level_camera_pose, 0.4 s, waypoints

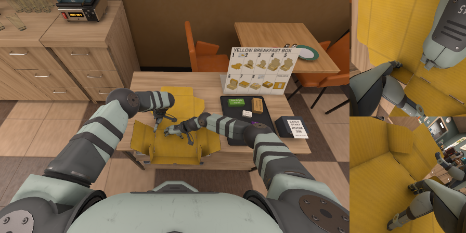R -7 802 328, -3 100 1, -99 -3 17, 81, tips 13 -11 103, 18 89 104, 3 94 105, -10 90 102. L -110 745 362, -37 76 -54, -3 -59 -81, 81, tips 12 31 89, 18 -110 90, 7 -114 89, -11 -112 88. Base. Head 0 60. Camera 1553, 0 87 50, 100 0 0
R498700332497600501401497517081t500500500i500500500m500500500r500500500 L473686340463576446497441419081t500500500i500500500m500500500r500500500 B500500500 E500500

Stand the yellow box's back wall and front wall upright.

R500704331500600500401500517076t497511503m501480502 L473684332463575446498441419080m493507504r502501500
